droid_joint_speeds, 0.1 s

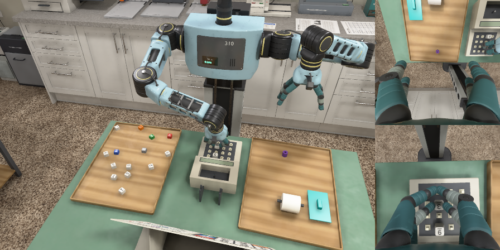R joints 78 9 -93 83 103 -90 -16, 354 37 58, -42 0 -91, 0 100 0, 0, tips 19 -6 130, 19 4 130, -19 17 130, -19 -12 130. L joints 100 77 -68 121 -71 115 -42, 357 314 300, 0 0 -100, 0 -100 0, 112, tips 19 66 131, 19 -66 131, -19 -66 131, -19 66 131. Torso joints 731. Base. Camera 1225 159 909, -73 -20 -66, -24 97 -4

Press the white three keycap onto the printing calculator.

[-0.01, 0.00, -0.01, 0.00, -0.01, 0.01, 0.00, 1.00, 0.000, 0.000, 0.000, 0.000, 0.000, 0.000, 0.000, 0.000, 0.000, 0.000, 0.000, 0.000, 0.00, 0.00, 0.00, 0.00, 0.00, 0.00, 0.00, 0.00, 0.000, 0.000, 0.000, 0.000, 0.000, 0.000, 0.000, 0.000, 0.000, 0.000, 0.000, 0.000, 0.000, 0.000, 0.000, 0.00]
